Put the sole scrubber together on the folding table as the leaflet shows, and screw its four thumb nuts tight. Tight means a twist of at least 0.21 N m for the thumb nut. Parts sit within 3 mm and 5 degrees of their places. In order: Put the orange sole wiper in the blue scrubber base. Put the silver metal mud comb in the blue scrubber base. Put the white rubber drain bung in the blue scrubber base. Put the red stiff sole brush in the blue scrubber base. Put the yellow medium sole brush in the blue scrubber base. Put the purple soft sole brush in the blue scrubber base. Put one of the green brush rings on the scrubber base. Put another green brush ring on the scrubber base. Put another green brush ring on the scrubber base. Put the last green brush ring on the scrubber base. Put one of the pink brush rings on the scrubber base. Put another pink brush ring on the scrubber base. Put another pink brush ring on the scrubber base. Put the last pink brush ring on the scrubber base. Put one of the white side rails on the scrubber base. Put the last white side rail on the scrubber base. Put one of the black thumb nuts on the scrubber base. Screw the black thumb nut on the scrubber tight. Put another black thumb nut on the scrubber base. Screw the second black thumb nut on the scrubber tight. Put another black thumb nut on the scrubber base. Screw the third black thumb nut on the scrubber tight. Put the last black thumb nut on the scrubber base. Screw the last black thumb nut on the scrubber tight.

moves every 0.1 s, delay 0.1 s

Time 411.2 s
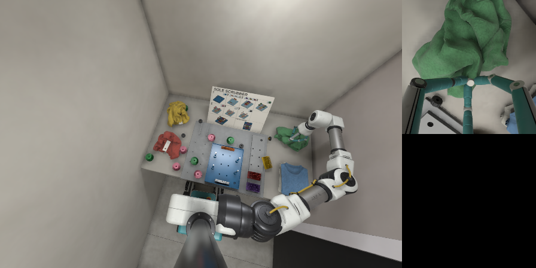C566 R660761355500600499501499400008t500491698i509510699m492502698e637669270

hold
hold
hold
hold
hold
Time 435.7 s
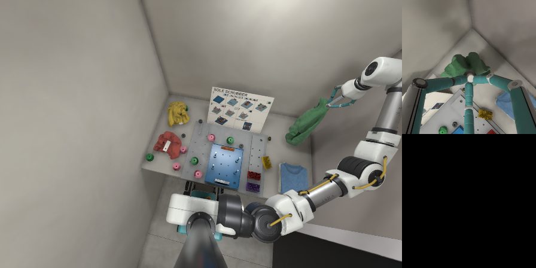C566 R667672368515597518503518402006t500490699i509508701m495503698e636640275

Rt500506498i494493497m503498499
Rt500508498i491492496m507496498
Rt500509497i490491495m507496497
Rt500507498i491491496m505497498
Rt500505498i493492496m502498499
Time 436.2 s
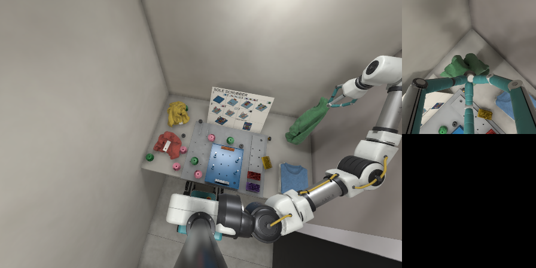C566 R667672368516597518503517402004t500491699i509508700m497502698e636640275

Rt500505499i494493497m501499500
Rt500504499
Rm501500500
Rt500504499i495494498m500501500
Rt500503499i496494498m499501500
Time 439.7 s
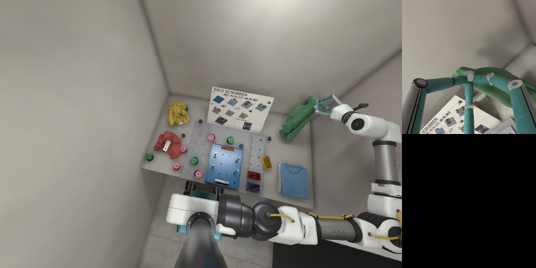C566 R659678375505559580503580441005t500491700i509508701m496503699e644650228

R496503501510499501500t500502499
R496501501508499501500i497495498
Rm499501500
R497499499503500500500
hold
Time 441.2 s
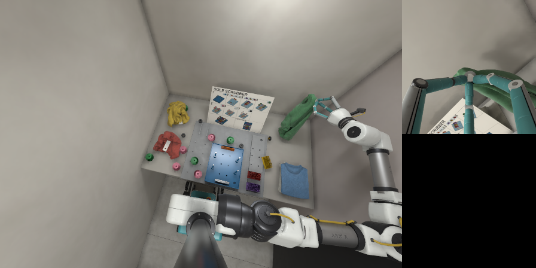C566 R658678376503551586503586449006t500490700i510508700m495503699e643649224

Rt500502500i497496499
Ri496495498m500499500
Rt500504499i493494498m502498500
Ri494495498
Rt500503499i495495498m501500500
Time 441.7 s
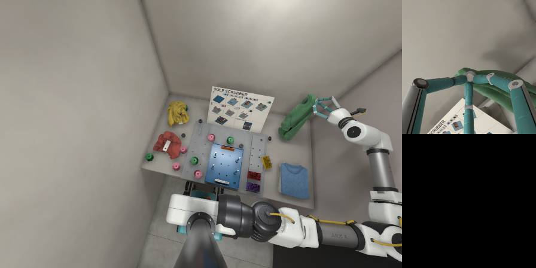C566 R658678376503551586503586449005t500491700i509508700m496502699e643649224

Ri496495498m500501500
Rt500502499i497495498m499501500
hold
hold
Ri497496499
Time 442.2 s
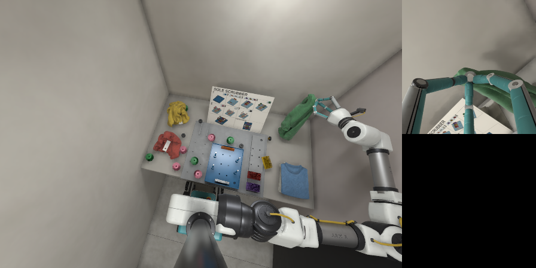C566 R658678376503551586503586449006t500490700i509508700m495503699e643649224

Rm499500500
hold
Rt500502500
hold
hold
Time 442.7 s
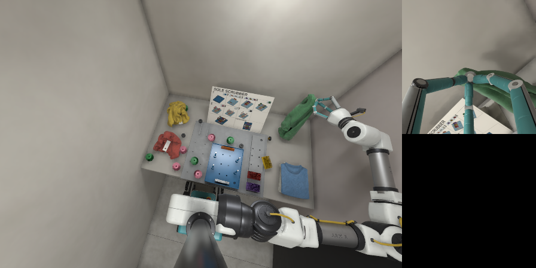C566 R658678376503551586503586449006t500490700i510508701m494503699e643649224

Rt500502499
hold
hold
hold
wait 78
R493451501
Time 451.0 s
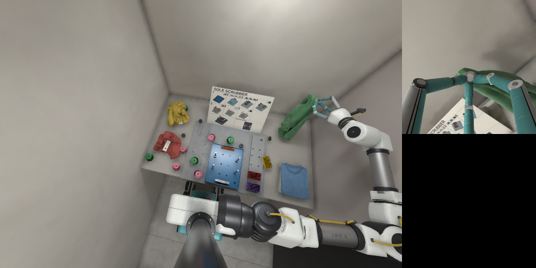C566 R658678376503551586503586449006t500490700i510508701m494503699e643649224

R490411502
R490409501
R493455499
R496548500
R499608500
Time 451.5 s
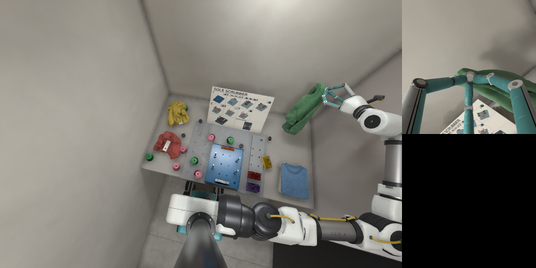C566 R656656376503551586503586449006t500490700i510508701m494503699e644649228

R500550498
R502458496
R501472498501500500500
R499545499
R500526501
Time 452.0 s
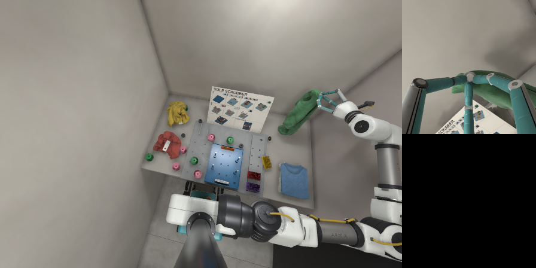C566 R656667377503550586503586450006t500490700i509508701m494503699e644649226

R502454500
R498472498
R492547494t500499500i500498499m498501500e499502491
R494527494t500499500i501500500
R500441494e501500508
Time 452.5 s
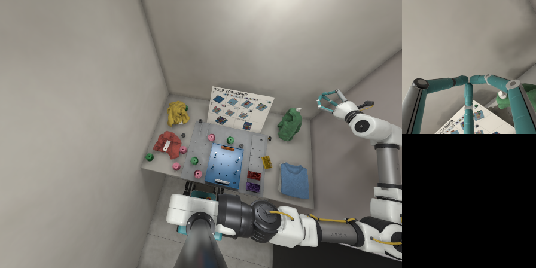C566 R656676377503551586503586449004t500491699i507504699m493504699e644648225

R502398494
R498425494
R498471496
hold
hold
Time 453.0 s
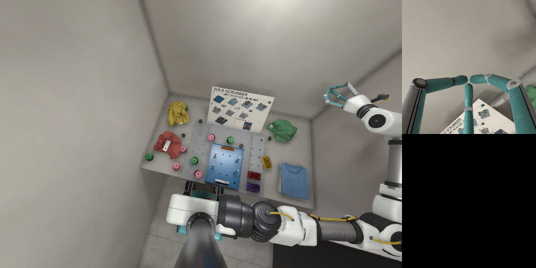C566 R657653375503551586503586449005t500491699i508504699m492504699e644649229

hold
hold
hold
hold
R497499500
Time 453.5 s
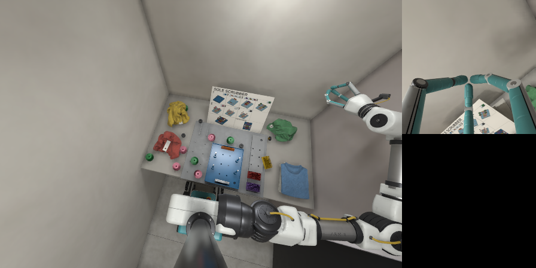C566 R657653375503551586503586449005t500491699i508504699m492504699e644649229

hold
hold
R498498500
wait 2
R497503500498502501500t500494500i505503500m495504500
R495509501496505503500t500488500i510506500m490506500
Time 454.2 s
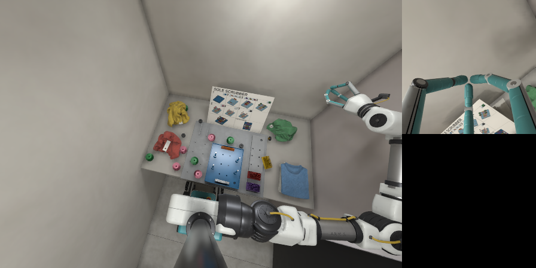C566 R657653375503551586502586449005t500491699i508504699m492504699e644649230

R494517502494508505500t500484500i514508500m486508500
R494523503492510507500
R494527503491512509500
R494530503489514510500
R494533504488515511500
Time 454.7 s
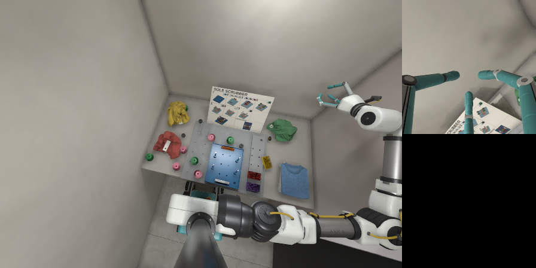C566 R655662376508559580488581442039t500474699i522513699m478513699e644651235

R493534504488515511500
R493535504488515511500
R493535504488516511500
R493535504488516511500
R493534504488516511500
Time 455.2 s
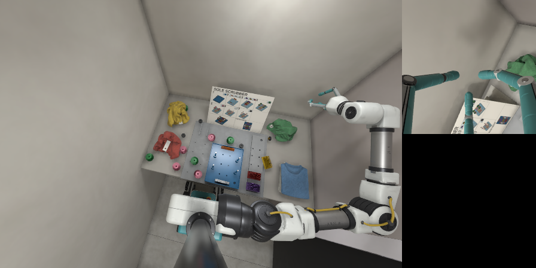C566 R654678377513573567463567435039t500474699i523513699m477513699e644655245

R493534503488515511500
R494534503488515511500
R494534503488515511500
R495534503488515511500
R495534503488515510500
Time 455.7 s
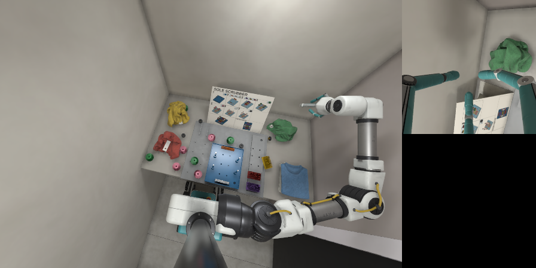C566 R652692377513584553442550435039t500474699i523513699m477513699e643658254

R496534503488515510500
R495535503488515510500
R495535504488516511500
R494536504488516510500
R494536505489517510500
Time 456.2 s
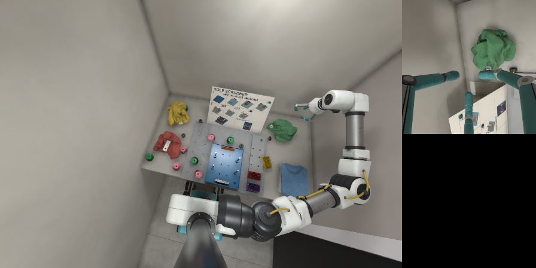C566 R650707377509593535423529443039t500474699i523513699m477513699e640662265

R493535505491518508500
R492535505492519507500
R490534506493520505500
R489535507493520504500
R489535507494521503500
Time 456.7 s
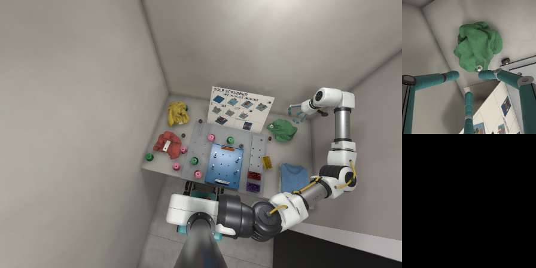C566 R647724378504598520407512464039t500474699i523513699m477513699e634667277

R489535507494521503500
R490534506494521503500
R490534506494521504500
R489534506494521504500
R489534507494521504500
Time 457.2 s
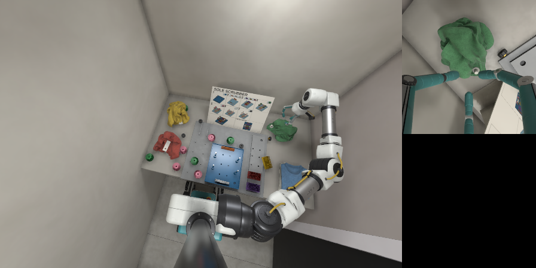C566 R643739380503599510400504492039t500474699i523513699m477513699e629672286

R489532506495519503500
R490529505495517502500
R492524504496515502500
R494520504497513502500
R495515503498510501500
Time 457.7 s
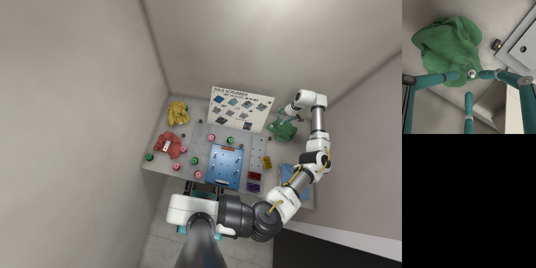C566 R639750382501600502401500515039t500474699i523513699m477513699e623675293

R496510502498507501500
R496505501
hold
hold
hold
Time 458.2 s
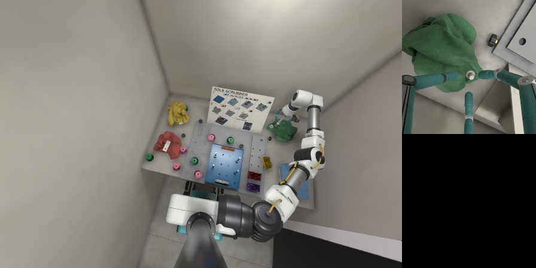C566 R638755383499600499403499525039t500474699i523513699m477513699e620676296

hold
hold
hold
R500498498
hold
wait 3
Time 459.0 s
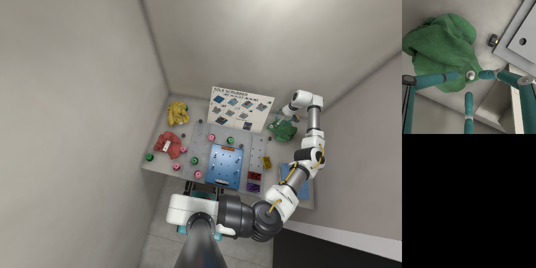C566 R638755383499600500403499525039t500474699i523513699m477513699e620676296

R498499499500497500500t500504500i496498500m503498500
R498500500500494500500
R497502500500489500500t500504500i496498500m503498500
R497504501500486500500t500503500i496498499m503499500
R497506501500483500500t500510497i487492495m513493496
R498507501501481500500t500502500i497499500m502499500
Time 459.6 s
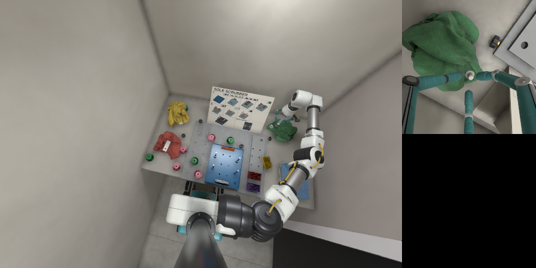C566 R638756384499600499401499515030t500478699i518510699m481511699e619676297

R498507502501479500500t500498501i503502501m498501501
R497507501500478500500
R497507502500478499500i504502501
R497506502500478499500
R497507502500479499500
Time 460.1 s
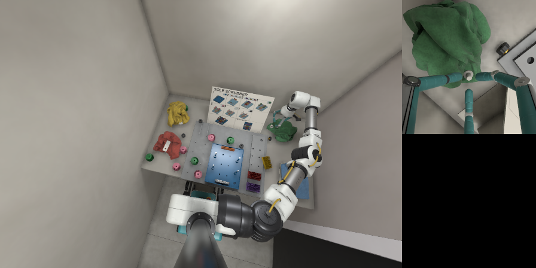C566 R638760385499600499401499487028t500479700i517510699m482510699e618677299

R497506501500479500500
R496507501500479500500
R497507501501478500500
R496507502501478500500
R497507501501479500500
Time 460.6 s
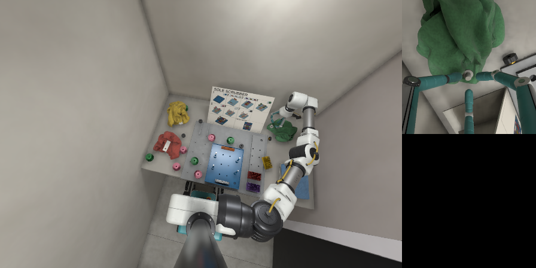C566 R638763386499600499409499458028t500479700i518510699m482510699e616678300

R496510501500481500500
R497513500500484500500
R497516500500489500500
R498516499
R498514499
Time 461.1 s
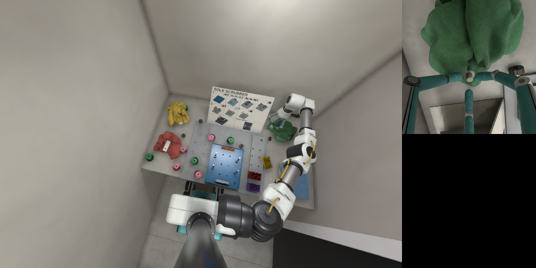C566 R637768387499600499423499436028t500479700i518510699m482510699e613679302

R499510499
hold
R498502498
hold
hold
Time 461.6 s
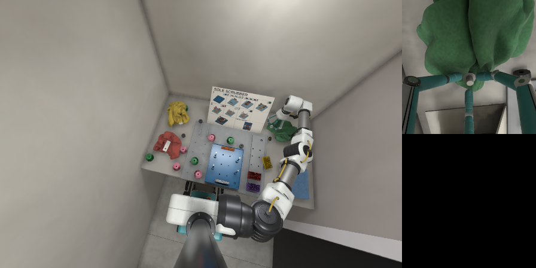C566 R637773387499600499424499435028t500479700i518510699m482510699e611681304

hold
hold
hold
hold
R498496498500497500500t500503500i497498500m503499500
R498495498500493500500t500507498i492496498m507496498
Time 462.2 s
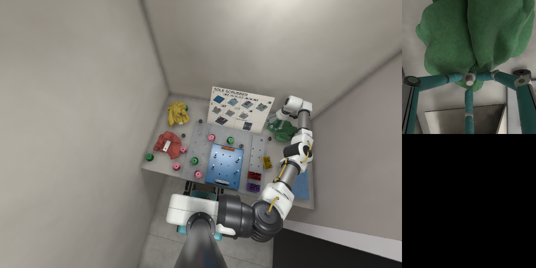C566 R637773387499600499424499435027t500480700i517510699m482510699e611681304

R498493498500489500500t500502500i499499500m501499500
R498493498500485500500t500506498i493496498m506496498
R498493498500482500500t500498501i503501501m498501501
R498495498500480500500i502501501
R499496498500479500500
